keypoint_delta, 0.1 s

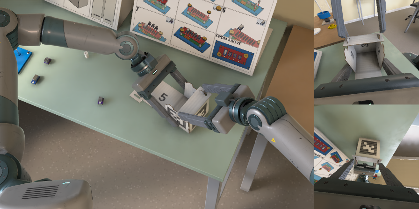R 40 1168 611, -60 64 48, -63 0 -78, 98. L 12 1267 636, 61 62 -49, -62 -1 -78, 93. Base. Camera 1284, -5 89 46, 100 5 0

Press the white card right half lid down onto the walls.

R496504504 L500501500503499503497500497 B500500500
